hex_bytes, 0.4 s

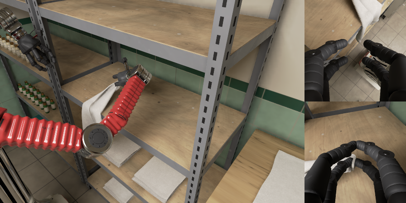R -165 536 951, -49 47 73, 83 0 56, 0, tips 18 -2 147, 18 7 148, -18 3 145, -18 -10 149. L -474 437 908, 53 85 -1, -1 0 -100, 27, tips 18 22 146, 18 -22 147, -18 -22 147, -18 22 147. Camera 1580, 0 58 82, 100 0 0

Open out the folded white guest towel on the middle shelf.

727ACD7465007F399EFFF800800800800800800800800800800800800800800800800800800C7F800800800800800800800800800800800800
